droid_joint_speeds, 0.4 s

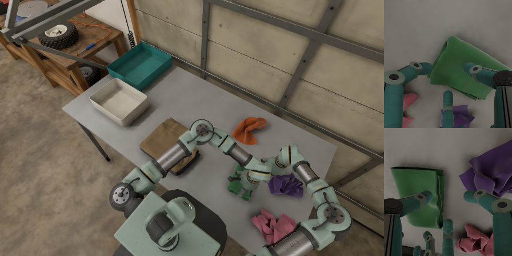R joints 104 31 -115 85 -95 81 -42, 562 -168 930, 0 12 -99, -39 -92 -11, 57, tips 0 -36 147, 32 18 147, -32 18 147. L joints 101 -8 -108 85 -106 95 128, 435 -99 917, 1 12 -99, 38 92 12, 56, tips 0 36 147, 31 -18 147, -32 -18 147. Torso joints 347. Base. Camera 1 -114 1959, 45 33 -83, 59 -81 0

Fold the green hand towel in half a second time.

[-0.13, -0.09, 0.04, -0.08, 0.04, -0.08, -0.59, 0.60, 0.000, 0.000, 0.000, 0.000, 0.000, 0.000, 0.000, 0.000, 0.000, -0.10, -0.24, -0.03, -0.34, -0.02, 0.10, 0.48, 0.60, 0.000, 0.000, 0.000, 0.000, 0.000, 0.000, 0.000, 0.000, 0.000, 0.000, 0.000, 0.000, 0.000]
